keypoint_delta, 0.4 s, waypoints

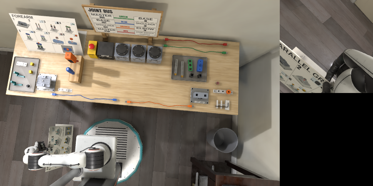R -855 1892 -270, 50 86 6, -86 50 -1, 0, tips 25 58 154, 26 77 157, 9 64 89, -14 61 79, -31 60 72. Base. Camera 2205, 0 99 14, 100 0 0

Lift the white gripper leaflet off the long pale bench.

R495526497507495504508497503t503521488i505479487m500500500r500500500l501500500 B500500500
